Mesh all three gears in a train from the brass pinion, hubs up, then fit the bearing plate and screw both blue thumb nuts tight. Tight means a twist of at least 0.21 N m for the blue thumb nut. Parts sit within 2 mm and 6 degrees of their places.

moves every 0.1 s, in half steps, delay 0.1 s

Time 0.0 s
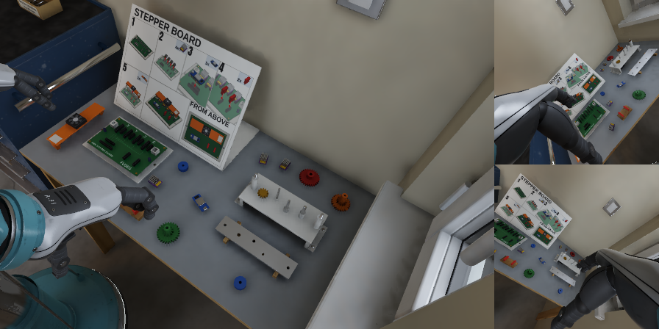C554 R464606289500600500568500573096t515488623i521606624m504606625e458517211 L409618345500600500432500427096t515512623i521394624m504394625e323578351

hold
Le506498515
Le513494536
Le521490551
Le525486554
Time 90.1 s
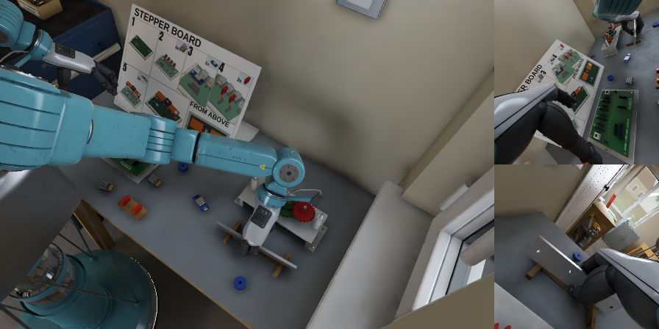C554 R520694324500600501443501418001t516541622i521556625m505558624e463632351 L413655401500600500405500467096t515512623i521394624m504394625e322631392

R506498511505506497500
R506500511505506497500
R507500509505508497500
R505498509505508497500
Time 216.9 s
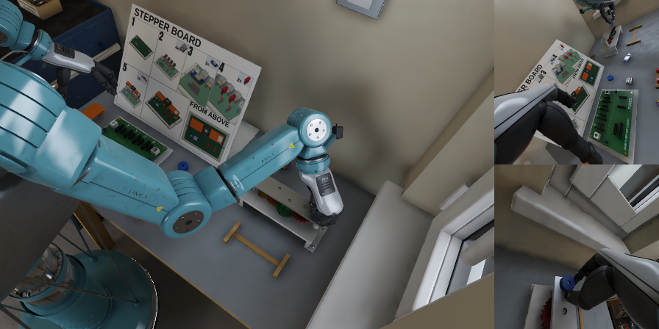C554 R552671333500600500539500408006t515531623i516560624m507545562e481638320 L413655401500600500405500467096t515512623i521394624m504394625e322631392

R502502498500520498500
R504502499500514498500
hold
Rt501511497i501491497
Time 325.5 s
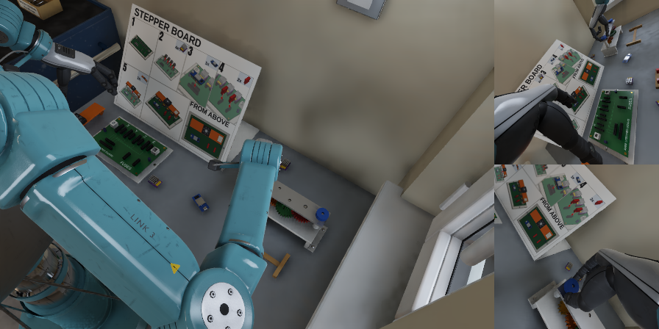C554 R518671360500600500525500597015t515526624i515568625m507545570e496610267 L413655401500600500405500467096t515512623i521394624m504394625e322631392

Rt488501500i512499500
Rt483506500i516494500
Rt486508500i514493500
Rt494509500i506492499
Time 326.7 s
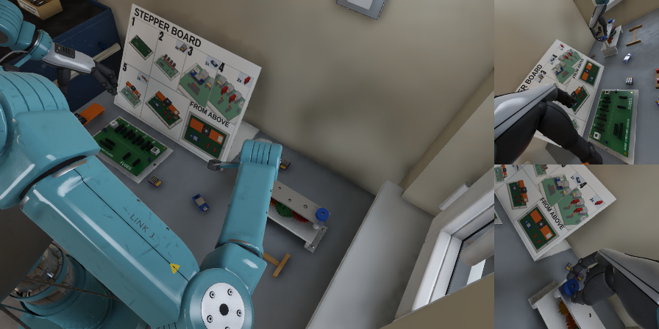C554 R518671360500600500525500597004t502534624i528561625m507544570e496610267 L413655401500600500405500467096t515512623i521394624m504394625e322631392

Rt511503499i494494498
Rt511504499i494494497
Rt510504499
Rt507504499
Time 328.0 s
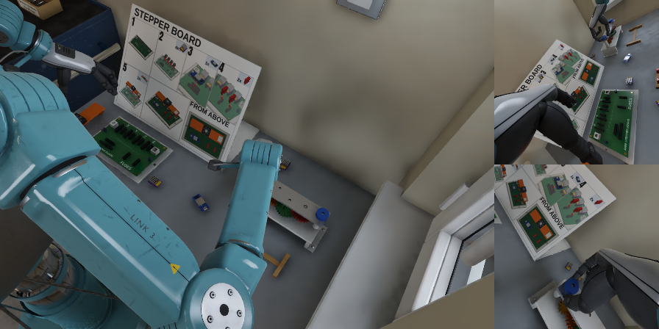C554 R518671360500600500526500597019t514523624i516571625m507544570e496610267 L413655401500600500405500467096t515512623i521394624m504394625e322631392

Rt501500500i499500500m500499505
Rt502502500i497501500
Rt502506500i498496500
Rt501505500
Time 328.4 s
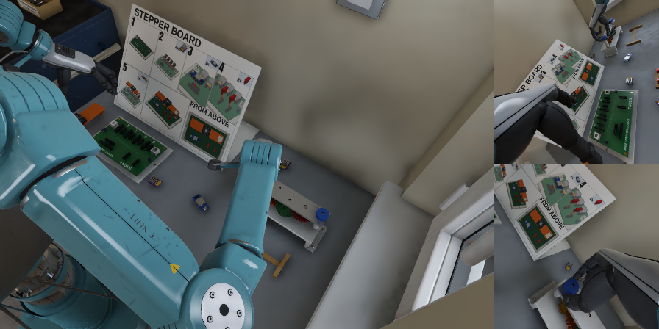C554 R518671360500600500526500597018t514524624i515571625m507543574e496610267 L413655401500600500405500467096t515512623i521394624m504394625e322631392

Rt501504500i500495500
hold
Rt501506498i501493498m500500498
Rt501509498i501491498m500500497
Rt501510498i501491498
Rt501510498i501490498m500500498
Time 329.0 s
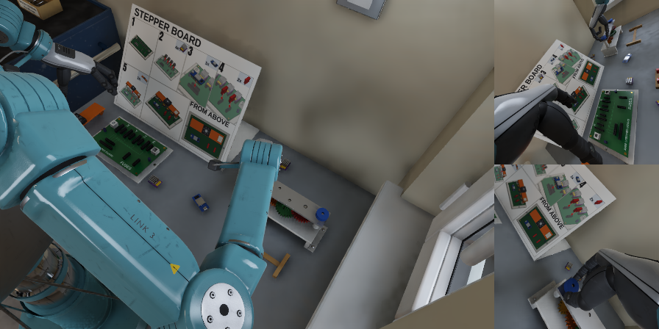C554 R518671360500600500526500597012t515528624i515566625m507544572e496610267 L413655401500600500405500467096t515512623i521394624m504394625e322631392

Rt501511497i502489497m500500498
Rt501512497i502488497
Rt501513496i502487496m500500498
Rt502514496i502486496
Rt502515496i502485496
Rt502516495i502484495
Rt502517495i502483495
Rt502518495i503482495m500500499
Rt502519494i503481494
Rt502520494i503480494
Rt503521493i503479493
Rt503522493m500500499
Rt503523492i504478492
Rt503524492i504477492
Rt503525491i504476491
Rt503526491i503475490m500500499
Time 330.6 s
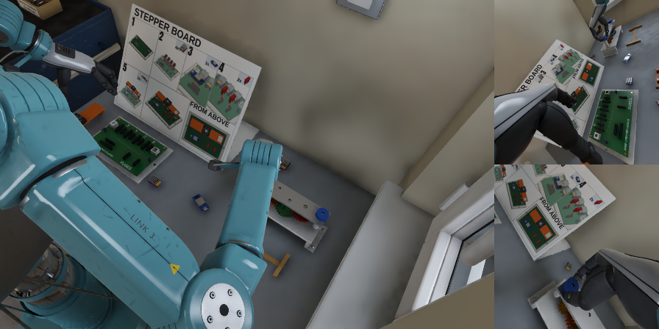C554 R518671360500600500526500597010t515529624i518565625m507544567e496610267 L413655401500600500405500467096t515512623i521394624m504394625e322631392

Rt503527490i502474489
Rt503528490i502473489
Rt504529489i505472489m500501498
Rt504530488i505472488
Ri505471488m500501498
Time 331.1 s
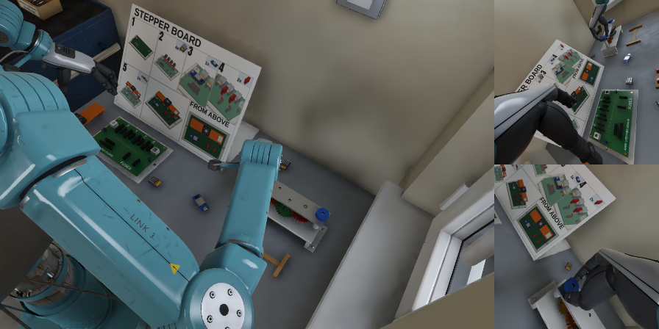C554 R518671360500600500526500597010t514529624i518565625m507544565e496610267 L413655401500600500405500467096t515512623i521394624m504394625e322631392

Rt504531487i501470486
Rt504532487i501469486
Rt506533486i505468486
Rt506534485i504468485
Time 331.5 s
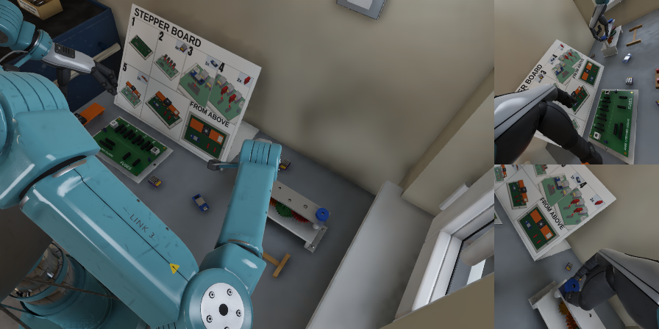C554 R518671360500600500526500597010t513530624i516565625m507545564e496610267 L413655401500600500405500467096t515512623i521394624m504394625e322631392

Rt506532487i504470487m500500499
Rt506535484i505466484
R502500500500502500500t506533485i505468485
R502500500500506500500t507537482i506465482
R502500498500508500500t507538482i506464482
R502500498500510500500t508539481i507463481
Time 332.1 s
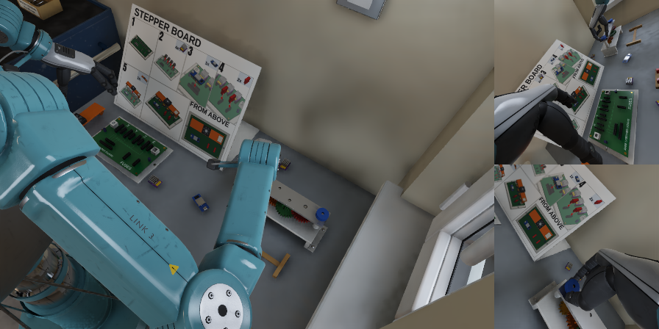C554 R518671360500600500528500596010t512530624i516565625m507545563e495611267 L413655401500600500405500467096t515512623i521394624m504394625e322631392

R502500500500510500500t508539481i506462480
R502500500500508500500t508540480i506461479
R502500498500508500500
R502500498500508500500
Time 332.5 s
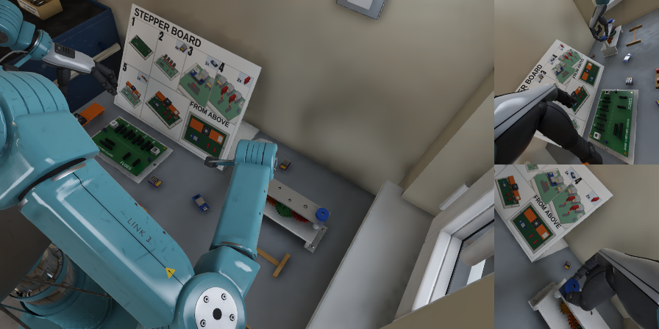C554 R518671360499600500534500594010t511530624i517565625m507545563e494613267 L413655401500600500405500467096t515512623i521394624m504394625e322631392

R504500499498510498500
R504500499498510498500
R504500499500508500500
R504500499500508500500t512540480i506462479
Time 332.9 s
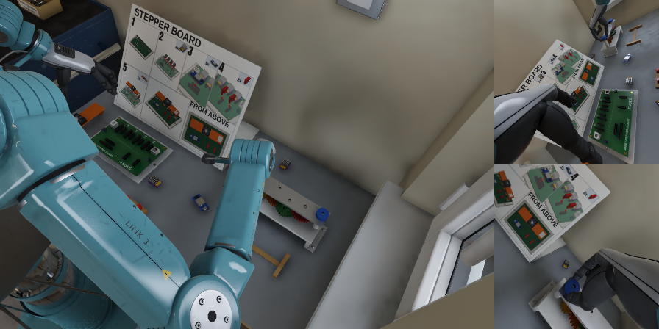C554 R518671360500600500539500592010t509530624i517564625m507545563e492615267 L413655401500600500405500467096t515512623i521394624m504394625e322631392

R504500499500510500500
R504500499500510500500
R504500499498510500500
R504500499498510500500
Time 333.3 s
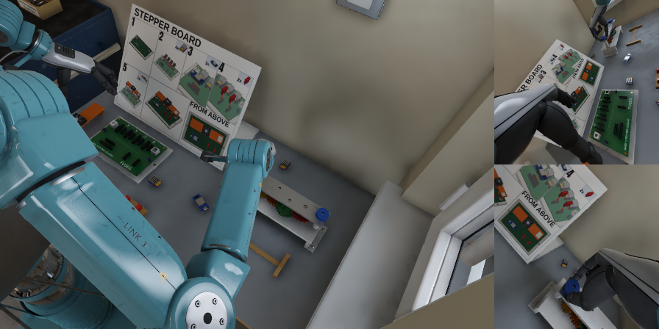C554 R518671360499600500544500590010t509530624i517564625m507545563e491617268 L413655401500600500405500467096t515512623i521394624m504394625e322631392

R504500499500510498500
R505500497500510498500t515541480
hold
R504500499498506500500
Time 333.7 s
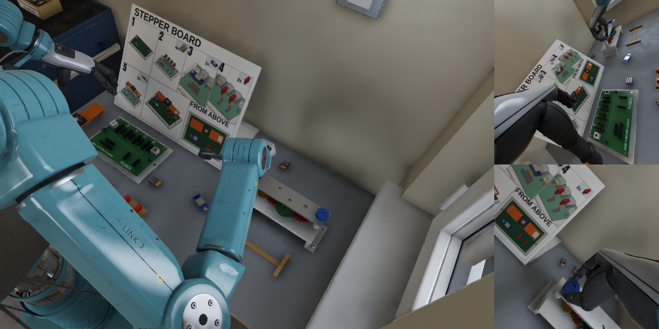C554 R518671360500600500549500587010t510530624i517564625m507545563e490619268 L413655401500600500405500467096t515512623i521394624m504394625e322631392

hold
R502500498500504500500
R502500498500504500500
R502500498500504500500
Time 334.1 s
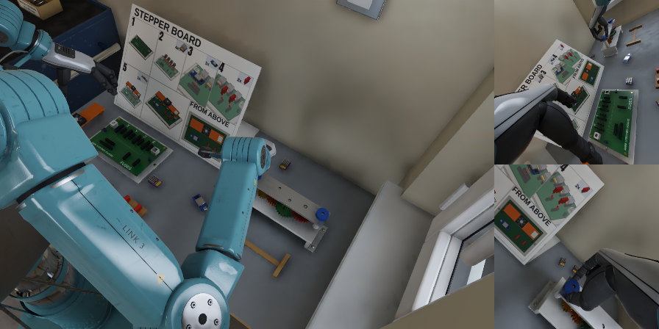C554 R518671360500600500551500586010t510530624i517564625m507545563e489619268 L413655401500600500405500467096t515512623i521394624m504394625e322631392

R502500498500504500500
R502500498500504500500
R502500498500506500500t514541479i506463480
R502500498500506500500
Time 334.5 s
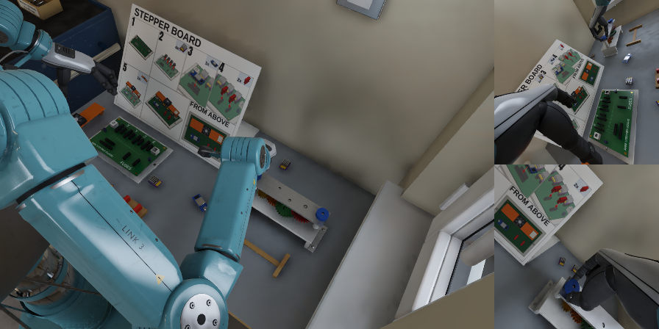C554 R518671360500600500553500585010t510530624i517564625m507545563e489620268 L413655401500600500405500467096t515512623i521394624m504394625e322631392

R502500498500508498500
R502500498500510498500
R502500498500508500500
R502500498500506500500
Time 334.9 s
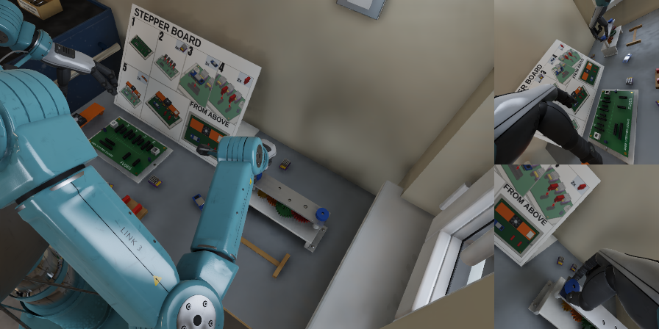C554 R518671360500600500556500583010t511530624i517564625m507545563e488621269 L413655401500600500405500467096t515512623i521394624m504394625e322631392

hold
R502500498498504500500
R502500498498506500500
R502500498500506500500t515541478
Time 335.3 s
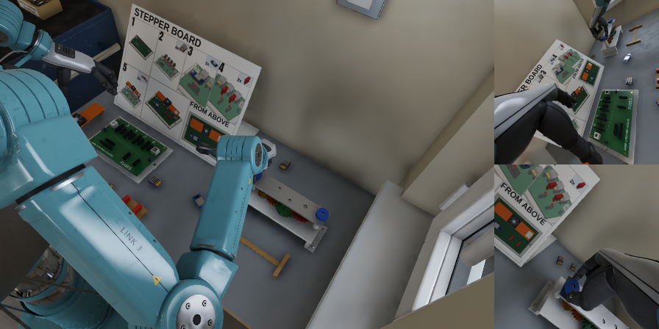C554 R518671360500600500558500581010t511530624i517564625m507545563e487622269 L413655401500600500405500467096t515512623i521394624m504394625e322631392

hold
R502500498500504500500
hold
R502500498500504500500
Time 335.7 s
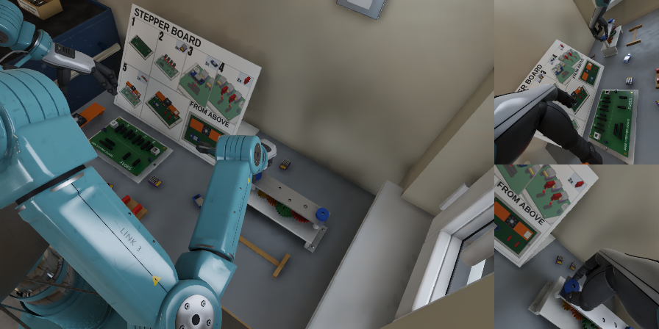C554 R518671360500600500559500581010t512530624i517564625m507545563e487622269 L413655401500600500405500467096t515512623i521394624m504394625e322631392

hold
hold
Rt510527490i503476490
Rt500505499i500496499
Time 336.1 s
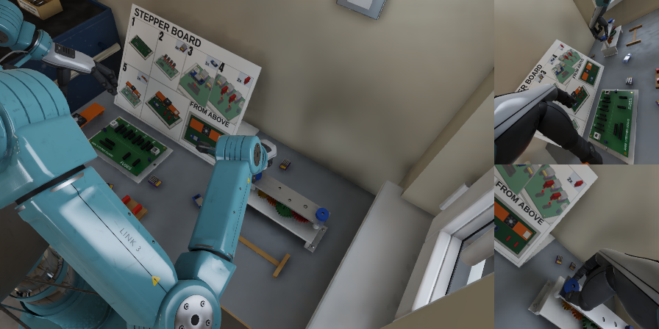C554 R518671360500600500560500580010t513529624i517565625m507545563e487622269 L413655401500600500405500467096t515512623i521394624m504394625e322631392

R500500500t499499500i500501500
Rt499499500i499501500
Rt499498500i499501500
Ri500502500
Rt501491499i499508500m500499503
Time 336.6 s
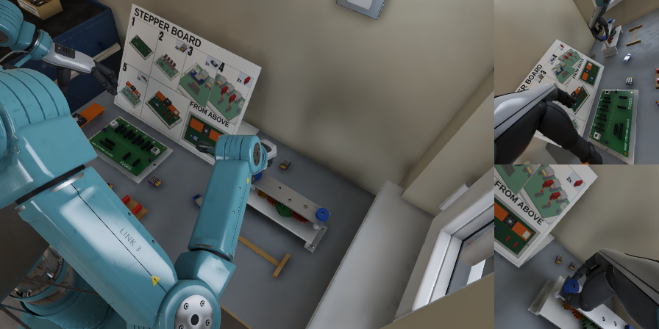C554 R518671360500600500560500580015t512526624i517567625m507545563e487623269 L413655401500600500405500467096t515512623i521394624m504394625e322631392

Rt502489500i499514500m500499507
Rt503491500i499510500m500498507
Rt502496501i499503500m499500506
Ri499498500m499500504
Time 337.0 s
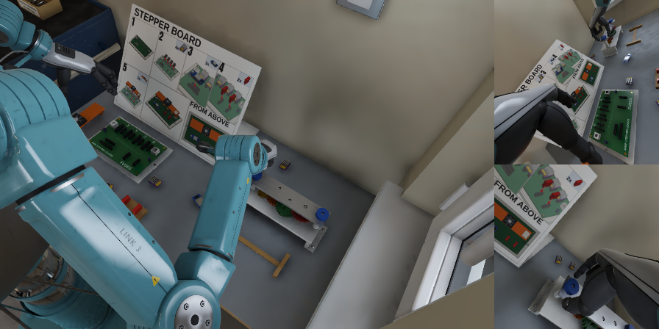C554 R518671360500600500560500580030t514517624i516579625m507543570e487623269 L413655401500600500405500467096t515512623i521394624m504394625e322631392

Rt501501500m500501503
Rm500500502
hold
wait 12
R500500500500486500500
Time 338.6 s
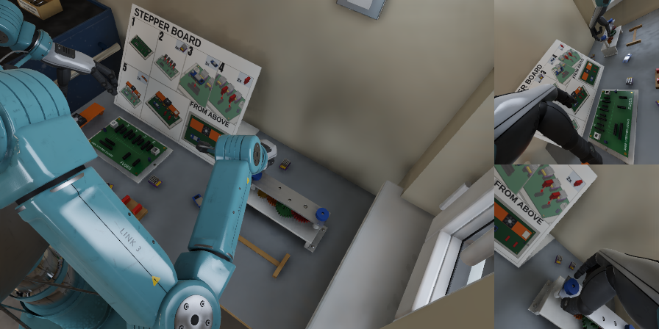C554 R518671360500600500560500580028t515517624i515577625m506543574e487623269 L413655401500600500405500467096t515512623i521394624m504394625e322631392

R500500500500474500500
R500500500500468500500
R500500500500466500500
R502500500500466500500
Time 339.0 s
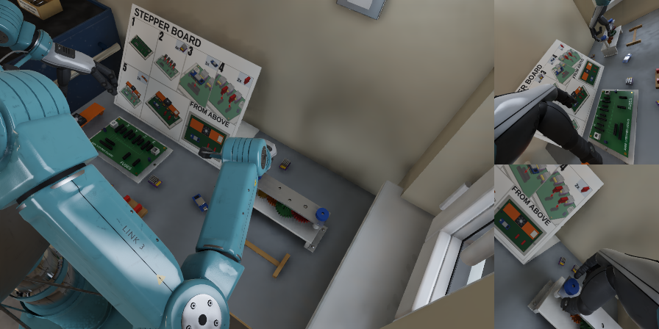C554 R518671360500600500545500589028t515517624i515577625m506543574e492616268 L413655401500600500405500467096t515512623i521394624m504394625e322631392

R502500500500466500500
R500500500500466500500
R498500500500466500500
R498500500500468502500
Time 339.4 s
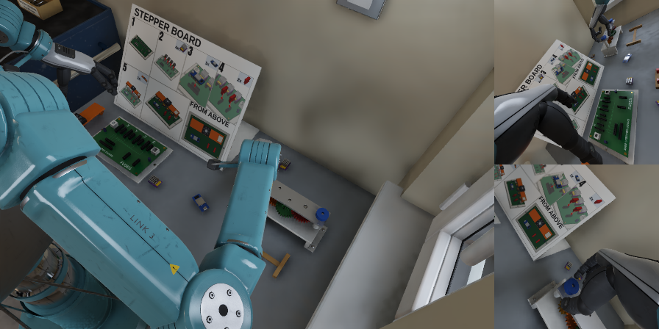C554 R518671360500600500521500598028t515517624i515577625m506543574e498607268 L413655401500600500405500467096t515512623i521394624m504394625e322631392

R500500500500468502500
R502500500500466500500
R502500500500468500500
R500500500500480500500
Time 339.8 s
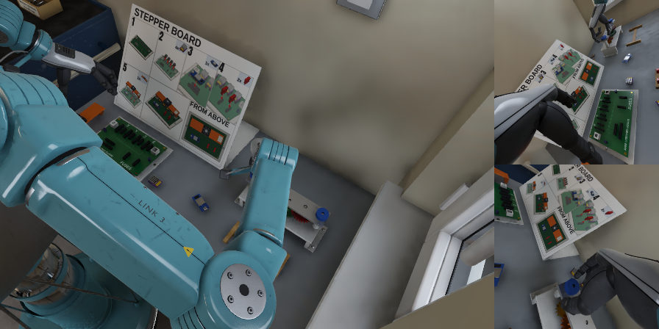C554 R518671360500600500497500600028t515517624i515577625m506543574e503601271 L413655401500600500405500467096t515512623i521394624m504394625e322631392

hold
hold
hold
Rt500504500i500495500
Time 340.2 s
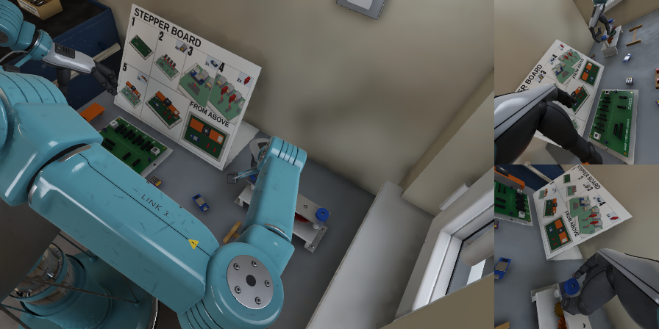C554 R518671360500600500491500600028t515517624i515577625m506543574e504601271 L413655401500600500405500467096t515512623i521394624m504394625e322631392

hold
Rt500504500i500495500
Rt500504500i500495500
Rt500504500i500495500
Rt500504500i500495500
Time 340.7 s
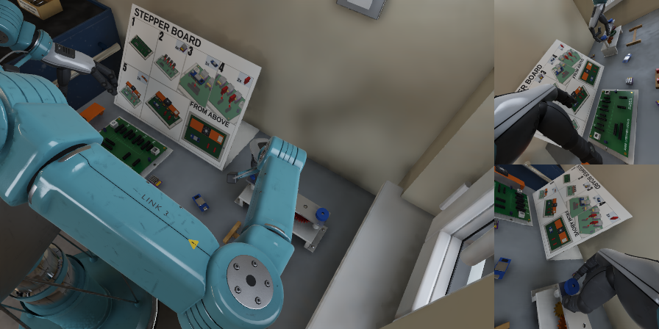C554 R518671360500600500491500600020t515522624i515570625m506543574e504601271 L413655401500600500405500467096t515512623i521394624m504394625e322631392

Rt500504500i500495500
Rt500504500i500494500
Rt500504500i500499500
Rt500506499i501491498
Rt502522493i504476491m500500498
